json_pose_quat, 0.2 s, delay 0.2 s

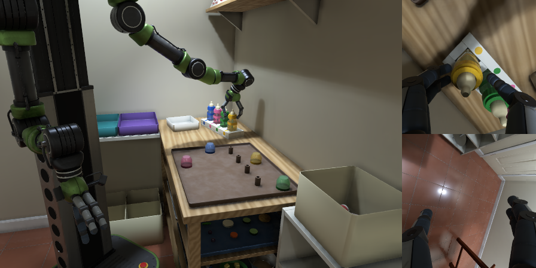R 471 -319 907, 66 -17 -73, 71 -18 68, 126, tips 0 -75 146, 12 74 147, -12 74 147. L 301 788 930, 0 0 -100, -98 -19 0, 61, tips 0 40 146, 12 -38 147, -12 -38 147. Base. Camera 994 -642 1350, -51 80 -32, 84 54 0
{"right": {"position": [0.471, -0.319, 0.907], "rotation": [0.290, 0.736, 0.570, 0.223], "gripper": 0.126, "thumb": [0.000, -0.075, 0.146], "index": [0.012, 0.074, 0.147], "middle": [-0.012, 0.074, 0.147]}, "left": {"position": [0.301, 0.788, 0.930], "rotation": [0.001, -0.771, 0.637, 0.002], "gripper": 0.061, "thumb": [0.000, 0.040, 0.146], "index": [0.012, -0.038, 0.147], "middle": [-0.012, -0.038, 0.147]}, "base": [0.000, 0.000, 0.000]}

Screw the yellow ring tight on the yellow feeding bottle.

{"left": {"rotation": [0.000, -0.774, 0.633, 0.001], "gripper": 0.054, "thumb": [0.000, 0.036, 0.146], "index": [0.012, -0.034, 0.147], "middle": [-0.012, -0.034, 0.147]}}
